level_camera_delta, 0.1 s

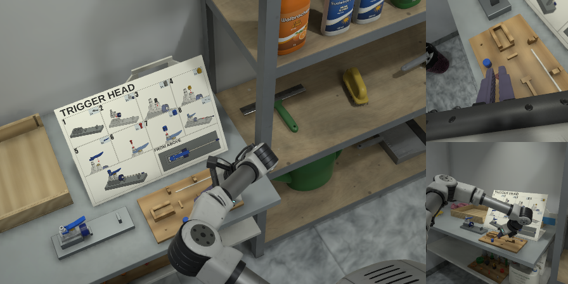R -87 1359 804, -72 68 -14, -19 0 98, 8. Base. Camera 1422, -3 80 59, 100 4 0

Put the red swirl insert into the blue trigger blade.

R453480491500495500498 B500500500
